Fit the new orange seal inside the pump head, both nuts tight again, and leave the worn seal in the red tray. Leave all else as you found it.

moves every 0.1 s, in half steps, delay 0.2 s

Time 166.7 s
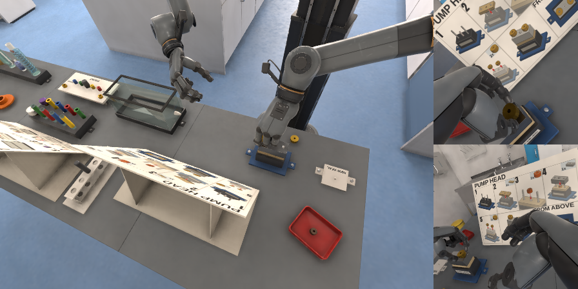C557 R478611372576555466459501409062t517507624i527586624m506586624r487540566e449516466 L521630337501600501539499592017t517477623i526431624m506456569r487460561e617553356

L498500502498386496500t500494500i500498500r500500504e399528575
L498500504498386496500t500494500i500499501
L496498504498386498500t500496500e385494550
L498498504498438498500t501493498i500507499m500500499r500500499e436488508
L500498502498526498500t501485496i498517496m500500497r500500497
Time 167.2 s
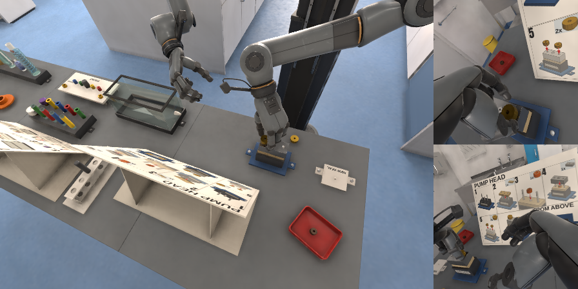C557 R478611372576555466458502409062t517507624i527586624m506586624r487540566e449517467 L520630337500600501448499586018t517475623i526424625m506456575r487460567e596560372

L506500496500588500500t502479493i498523493e585502450
L508502495502610500500i499516495m500500497r500500497
L508500495502612500500t502480494i499515496m500500497r500500497
L508500493502612500500t502479493i499514496m500500497r500500497
L505502492502612502500m500500497r500500497
